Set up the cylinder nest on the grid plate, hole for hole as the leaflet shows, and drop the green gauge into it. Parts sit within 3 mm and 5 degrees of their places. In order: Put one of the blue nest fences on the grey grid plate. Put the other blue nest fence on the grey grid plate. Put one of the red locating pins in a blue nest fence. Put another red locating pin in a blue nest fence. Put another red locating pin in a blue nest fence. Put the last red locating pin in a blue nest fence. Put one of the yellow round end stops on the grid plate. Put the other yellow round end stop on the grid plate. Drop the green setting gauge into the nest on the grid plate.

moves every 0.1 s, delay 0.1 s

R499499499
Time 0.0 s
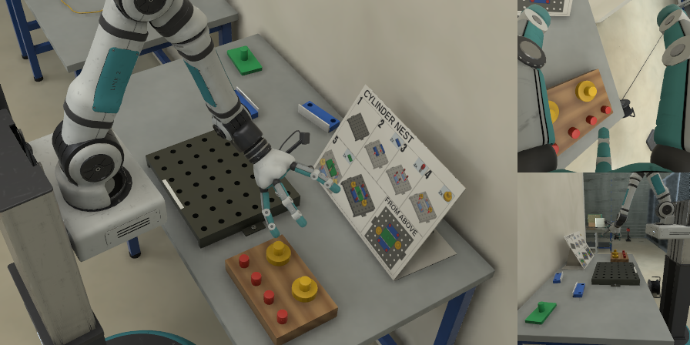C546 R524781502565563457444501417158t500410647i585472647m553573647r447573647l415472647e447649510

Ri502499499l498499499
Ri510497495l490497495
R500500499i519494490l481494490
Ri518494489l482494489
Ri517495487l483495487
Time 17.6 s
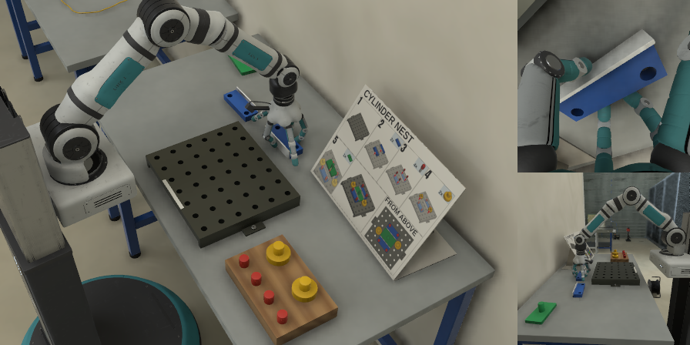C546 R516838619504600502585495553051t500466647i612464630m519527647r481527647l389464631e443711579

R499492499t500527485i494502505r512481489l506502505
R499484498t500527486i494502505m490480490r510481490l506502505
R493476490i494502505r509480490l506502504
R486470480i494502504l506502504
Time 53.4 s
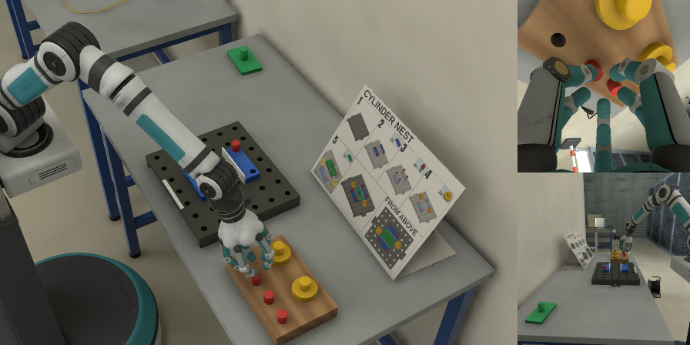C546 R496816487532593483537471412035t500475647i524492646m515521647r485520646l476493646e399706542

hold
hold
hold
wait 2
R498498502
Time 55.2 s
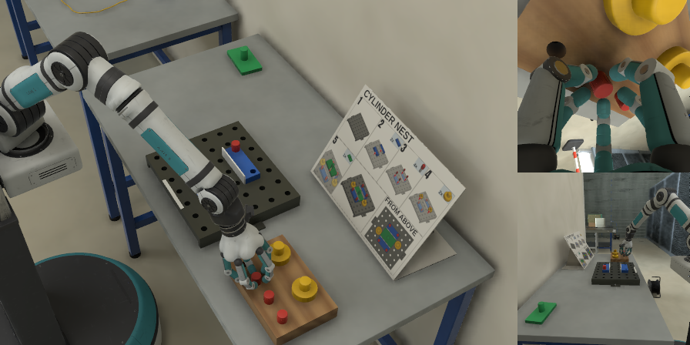C546 R496826486532593482536470412035t500475647i524492646m515521647r485520646l476493646e402711540

hold
R498499500
hold
Rt500503500i498501500m498497500r502498500l503501500
Rt500505500i496502500m497496500r503497500l504501500
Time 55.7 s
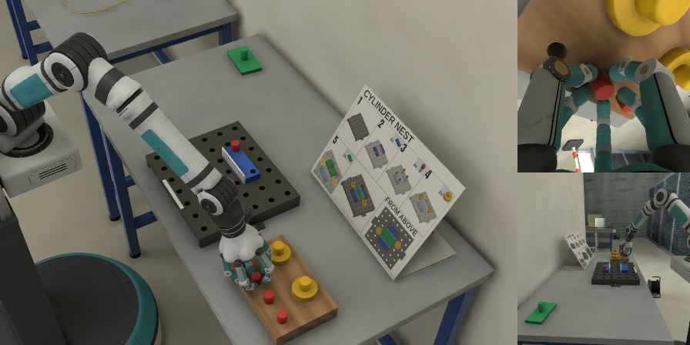C546 R496827486532593482536470412035t500475647i524492646m515521647r485520646l476493646e402711540

Rt500505500m497496500r503497500l504501500
Rt500505500i496502500m497495500r503496500l504501500
Rt500505500i496501500m497495500r502496500l504501500
Rt500500499i496501500m496495499r502496500l504501500
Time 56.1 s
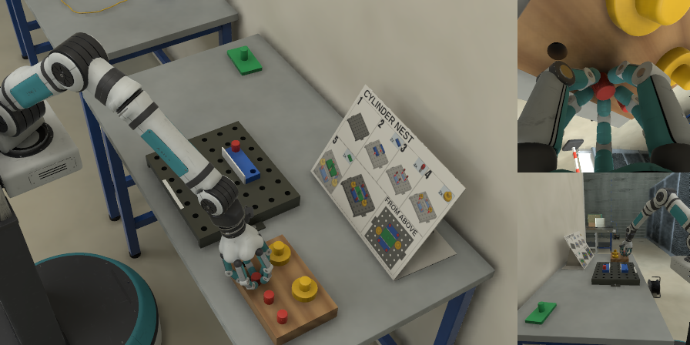C546 R496827486532593482536470412025t500480647i520494646m512517647r488517646l480494646e402711539

Rt500500499i495501500m499499499r503496500l501500500
Rt500505498i496501498m496494497r503497498l504501498
Rt500511495i489504493m491488492r507491493l512504493
Rt500516492i482506488m487482487r511485488l520507488
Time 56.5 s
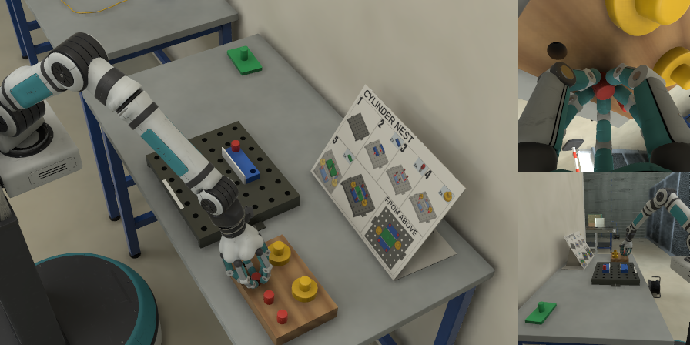C546 R496827486532593482536470412021t500481647i517494647m511515647r489514647l482494647e402711540

R499495500t500516491i481507487m486481486r512483487l521507487
R500488500
R500479500t500515492i482506489m487482487l520506488
R499472500
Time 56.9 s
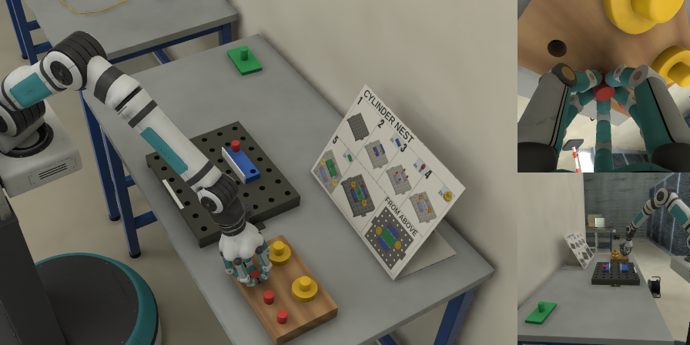C546 R496824486532593482536471411019t500482646i516495645m510514647r490514646l483495646e402710540

R496467507499499500500
R490467519499497500500
R483473532500495501500
R478481540500493501500
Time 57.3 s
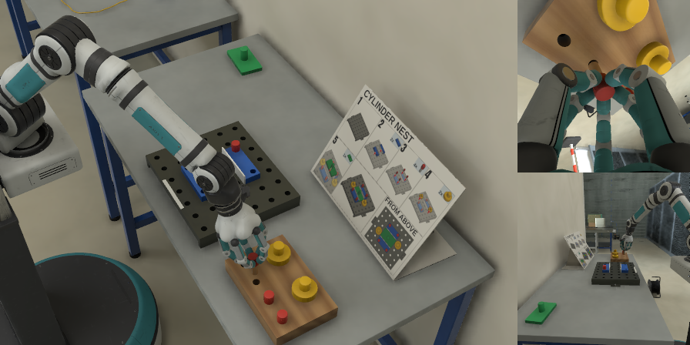C546 R493811492532593482539470413019t500482646i516495646m510514647r490514646l483495646e396703544

R476488545500492501500
R475492547500492502500
R475495547500492502500
R475498546500492501500
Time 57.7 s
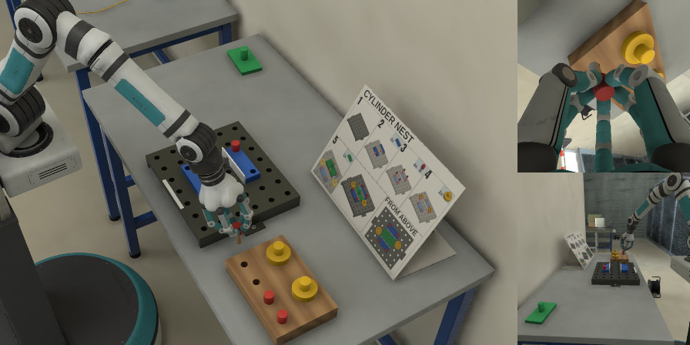C546 R483807511532594485549470418019t500482646i516495646m510514647r490514646l483495646e386693554

R475499546501492501500
R475499547501492502500
R475499547501491502500
R475499546501491501500
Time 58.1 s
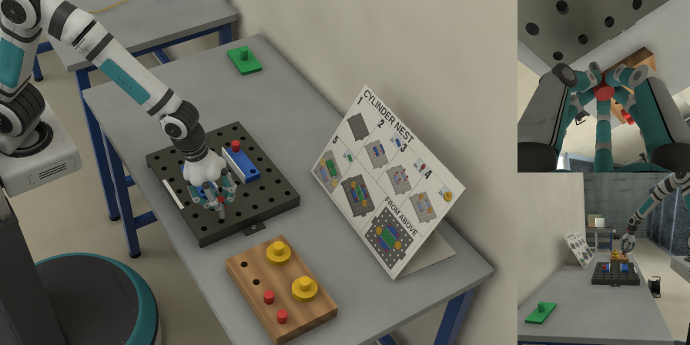C546 R472806531532594489559471425019t500482646i516495646m510514647r490514646l483495646e376687562

R475499546501492501500
R475499546501492501500
R475499546501492501500
R476500546501492501500
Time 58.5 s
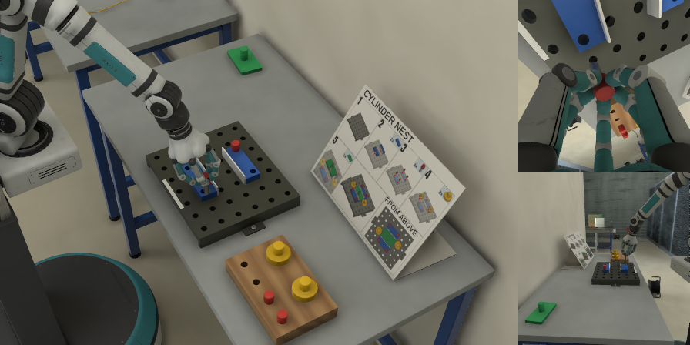C546 R461806551532594494568472433019t500482646i516495646m510514647r490514646l483495646e365683568

R476502546502492501500
R477505545502491501500
R480506538501492501500
R485507528501495501500
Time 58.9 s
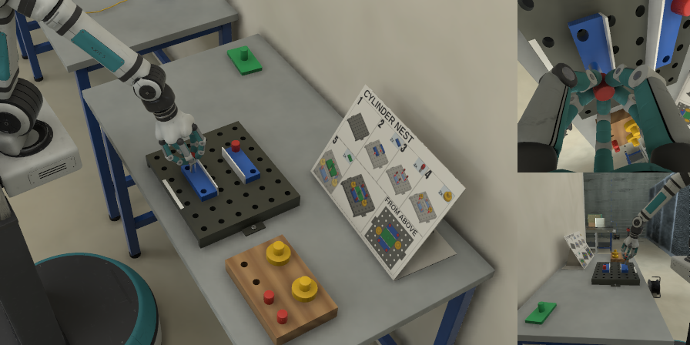C546 R451808571532595499576474441019t500482646i516495646m510514647r490514646l483495646e355682572

R491505516501497501500
R497502506
hold
R500500499501500500500
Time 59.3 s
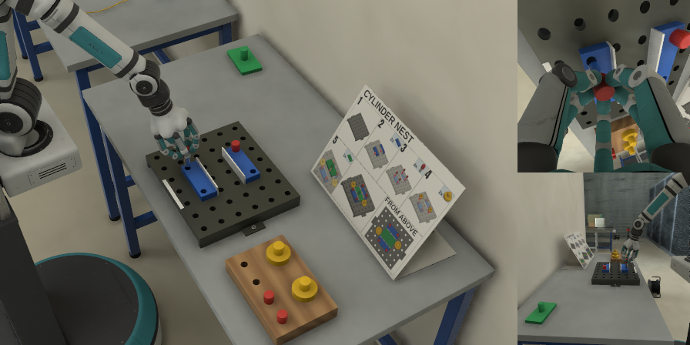C546 R448810577531595500579475444019t500482646i516495646m510514647r490514646l483495646e353681573

hold
hold
R500503500
R500506500500500501500
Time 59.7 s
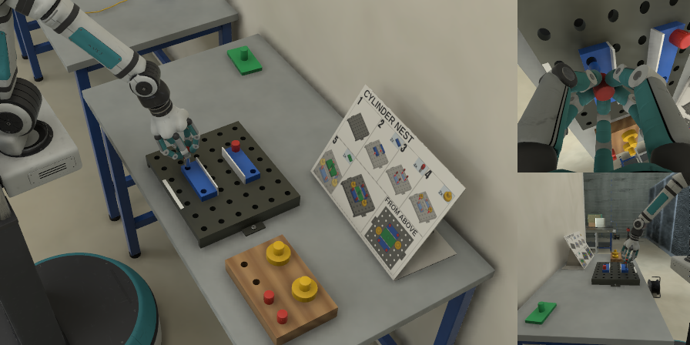C546 R448810577531595501579475444019t500482646i516495646m510514647r490514646l483495646e354681573

R499507500
R499507500m488483488l521506487
R499510500
R500512499
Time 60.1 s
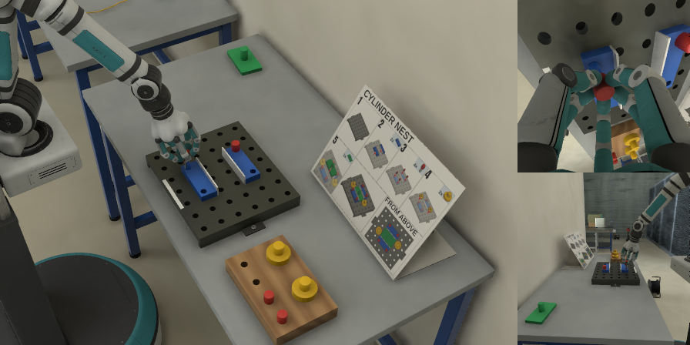C546 R448814577530595501579476444019t500482646i516495646m510514647r490514646l483494646e357682573

R500510499
R499508499
R499509499
R499511500
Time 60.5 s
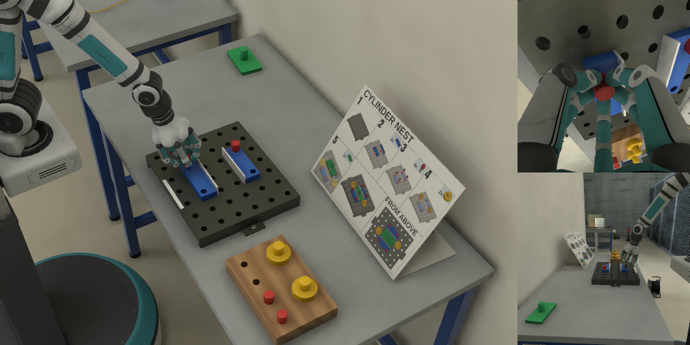C546 R448818577530595501579476444019t500482646i516495646m510514647r490514646l483494646e361682573

R500509500
R500505499
R500502499
hold
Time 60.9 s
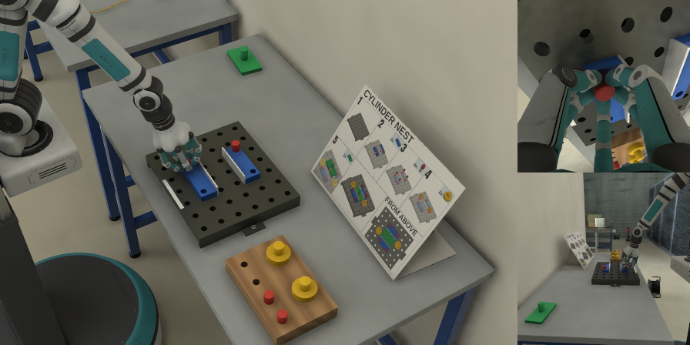C546 R448822577530595501579476444019t500482646i516495646m510514647r490514646l483495646e364683573

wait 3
R500500499
hold
hold
R500501499t500511495i486504492m491487492r508487492l516504491
Rt500504498i495502497m497495497r503495497l506501497
Rt500499500i501500500m500501500r500501500l499500500
hold
Rt500499500m500501500r500501500
Ri500500499r499500500l499500500
R500500499t500497500i502499500m502502500r498502500l497499500
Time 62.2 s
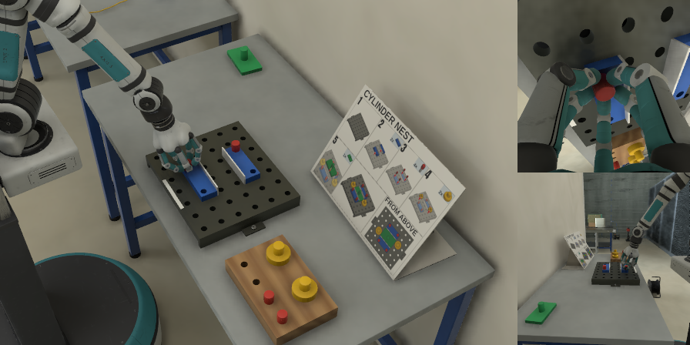C546 R448822577530595501579476444023t500480647i518494646m511516647r489515646l481494646e365683573

Rt500495499i505498500m504505499r496504500l494498500
Rt500494499i506498500r497504500
Rt500497500i504499500m502503500l497499500
hold
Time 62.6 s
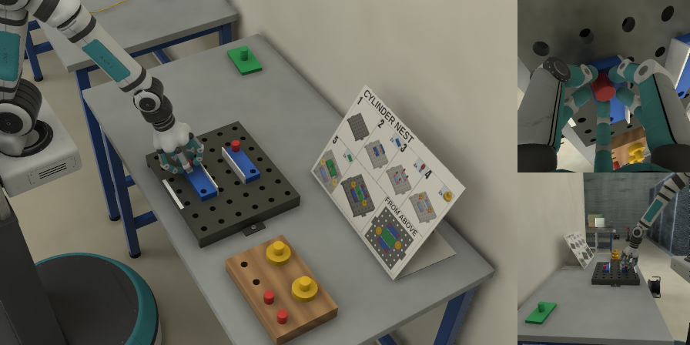C546 R448822577530595501579476444033t500475646i523492646m514520646r486519646l476492646e365683573

R499493500
R500486498i500500501
R504478492
R509474483499501500500
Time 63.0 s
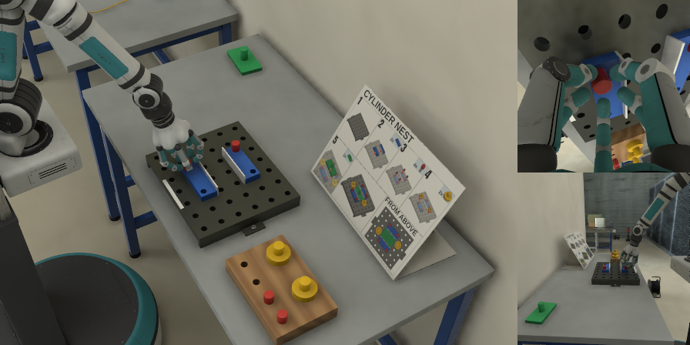C546 R448818576530595501579476444034t500475646i524492646m515520647r485519646l476492646e362683573

R516480468498502499500
R522489456497502499500
R525496451497503500500
R526498450497503500500
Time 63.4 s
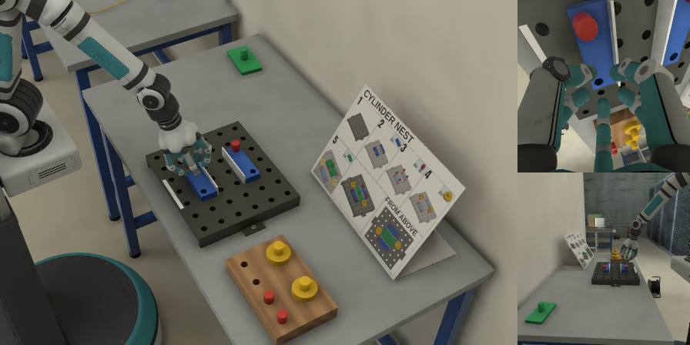C546 R456811562531595498577473443034t500475646i524492647m515520647r485520646l476492646e361682571

R526499450497503499500
R526499450497503499500
R525499451497503499500
R525500451496503499500
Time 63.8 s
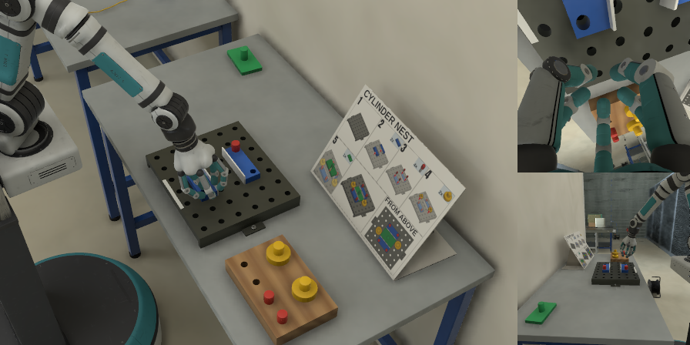C546 R468810540531595493575471440034t500475646i524492647m515520647r485520646l476492646e371685566

R526500450497503499500
R526500450497503499500
R525500451497503499500
R525499452497503499500
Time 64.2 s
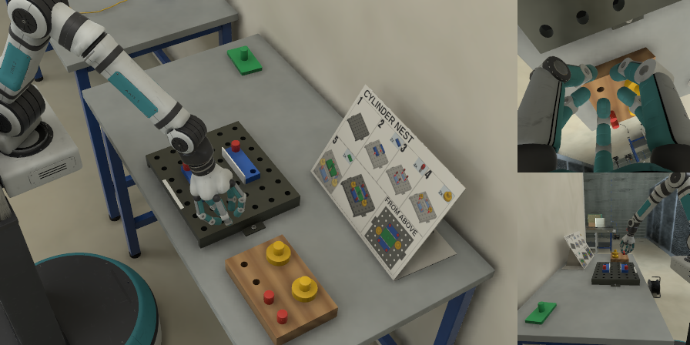C546 R479811519532594488572468438034t500475646i524492647m515520647r485520646l476492646e382690558

R525499451498503499500
R525500451498503499500
R525501451498503499500
R525502452498503499500
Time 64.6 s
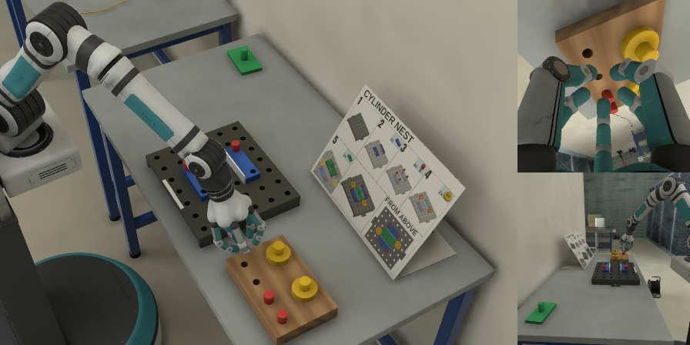C546 R491811498532594485569466436034t500475646i524492647m515520647r485520646l476492646e392698549

R524505452498502499500
R522508455497502499500
R517508465498502499500
R512507477499502499500
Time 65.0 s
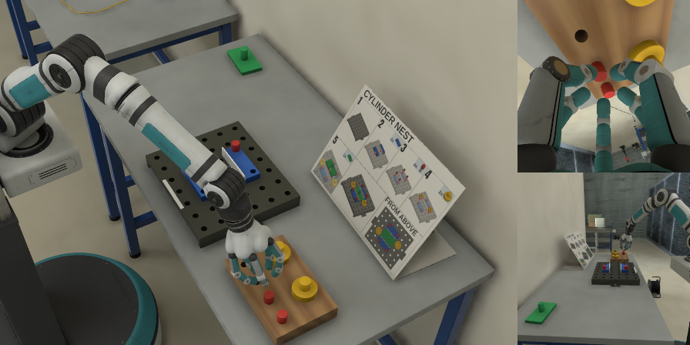C546 R501814477531593481567464435034t500475646i524492647m515520647r485520646l476492646e402711538

R506503489499501499500
hold
hold
hold
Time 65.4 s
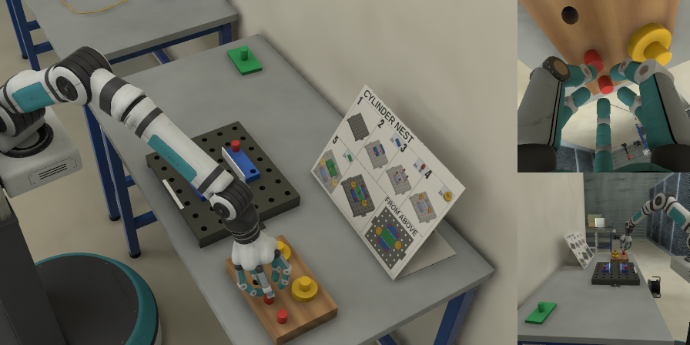C546 R504816473532593480566464434034t500475646i524492647m515520647r485520646l476492646e405716535

R499499500
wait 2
R498498501
hold
R499498501
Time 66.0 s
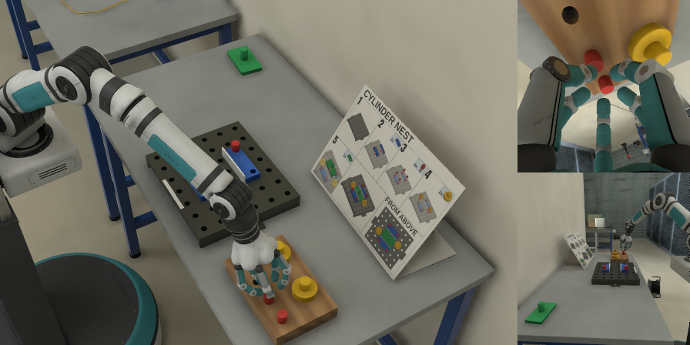C546 R504816473532593480566464434034t500475646i524492647m515520647r485520646l476492646e405716535

hold
hold
R499505501
R498512502
R498519502
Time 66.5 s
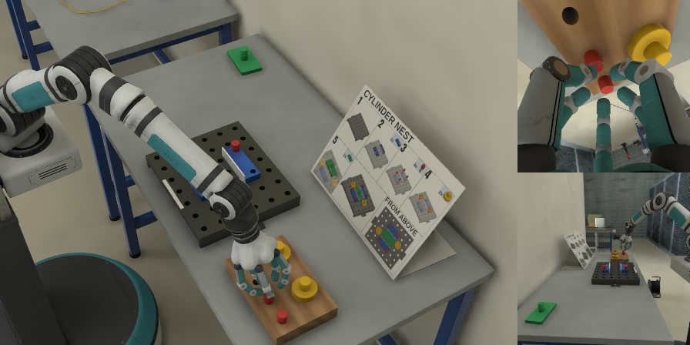C546 R504816473532593480566463434034t500475646i524492647m515520647r485520646l476492646e405716535

R499521501
R499518500
R499511500
R498505501
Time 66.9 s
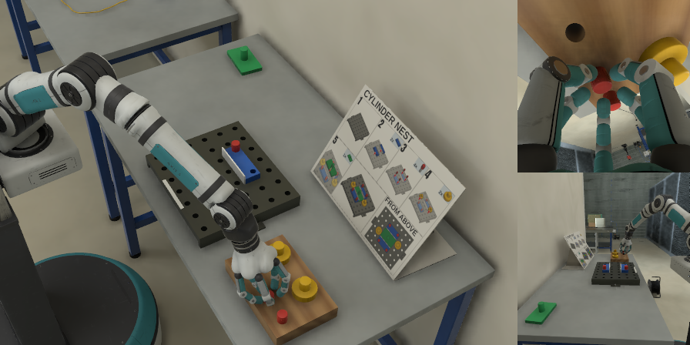C546 R504825473532593480566464434034t500475646i524492647m515520647r485520646l476492646e407719534

R499501501
hold
hold
Rt500501501i498501500m499498500l501500501
Rt500504501i495502500m497496500r503497501l504501501
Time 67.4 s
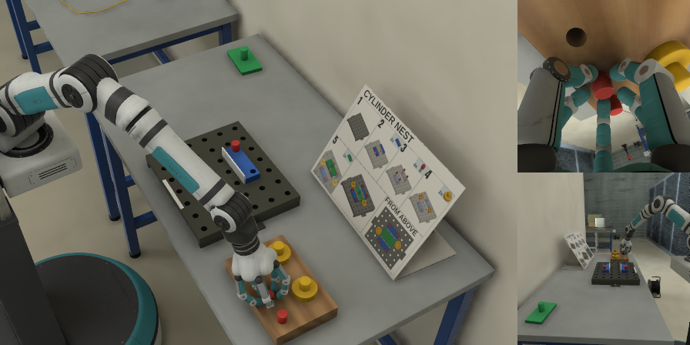C546 R504826474532593480566464434034t500475646i524492647m515520647r485520646l476492646e407720534

Rt500504500i495502500m497496500r503497500l505501500
Rt500505500i494502500m497496500r503496500l506502500
Rt500506500i494502500m497495500r503495500l506502500
Rt500503500i494502500m496495500r503496500l506502500
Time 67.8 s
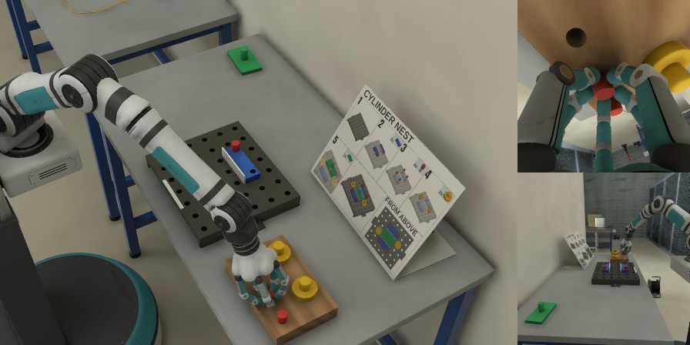C546 R504827474532593480566464434024t500480647i518494647m512516647r488517647l481494647e407720533

Rt500502499i497501499m498498499r501498499l503501499
Rt500508496i490503494m494492494r506492494l510504494
Rt500514492i483505488m489485488r511486489l518506488
Rt500516491i479507486m487482486r513482487l522507486
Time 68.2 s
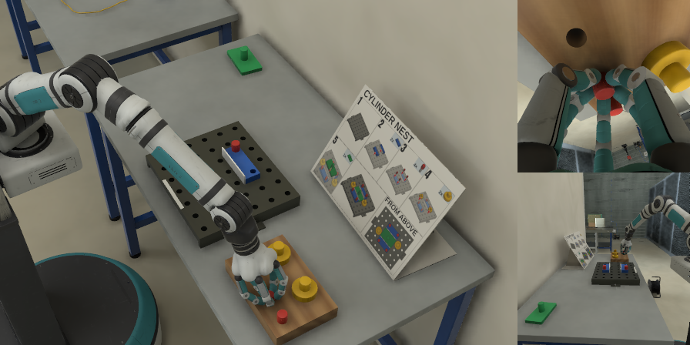C546 R504827474532593480566464434021t500481647i516495647m511515647r489515647l482494647e407720534

R499497500
R499491500
R499484500
R499475500m487484488
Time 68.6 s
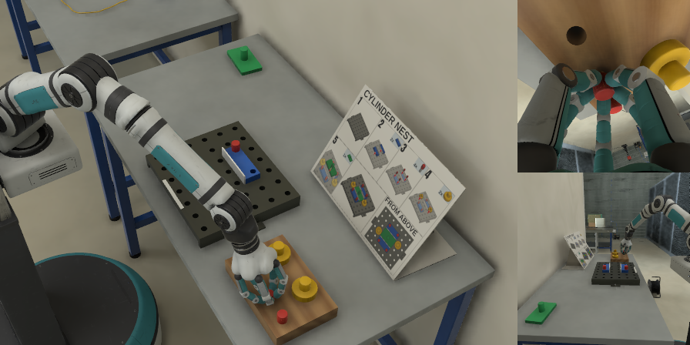C546 R503825474532593481566464434020t500482647i516495646m511514646r489515646l483495647e407720534

R499469502
R498467514500498500500
R497471529500495501500
R495481542500493501500
